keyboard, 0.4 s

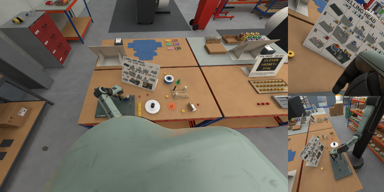R -254 810 494, 4 100 3, 56 -5 83, 13, tips 20 34 148, 20 79 150, 8 52 85, -13 48 78. Base. Head -26 59. Camera 943, 0 86 51, 100 0 0

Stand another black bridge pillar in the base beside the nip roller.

> d26 r19 w6 x1 middle -1 1 4 ring 0 0 1
